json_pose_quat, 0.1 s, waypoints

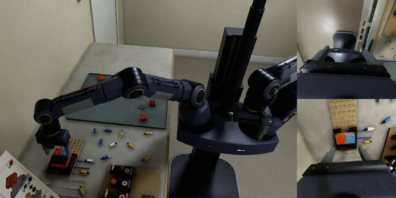R 370 -708 99, 0 0 -100, -1 100 0, 76. L 308 -21 264, 0 0 -100, 0 -100 0, 110. Base. Camera 945 -304 906, -77 -7 -64, -12 99 4
{"right": {"position": [0.370, -0.708, 0.099], "rotation": [0.001, 0.005, -1.000, -0.001], "gripper": 0.076}, "left": {"position": [0.308, -0.021, 0.264], "rotation": [0.001, -1.000, 0.000, 0.001], "gripper": 0.110}, "base": [0.000, 0.000, 0.000]}

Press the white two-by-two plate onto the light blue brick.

{"right": {"position": [0.326, -0.684, 0.105], "rotation": [0.003, 0.004, -1.000, -0.001]}, "left": {"position": [0.308, -0.020, 0.264], "rotation": [0.000, -1.000, 0.000, 0.000]}, "base": [0.000, 0.001, 0.000]}
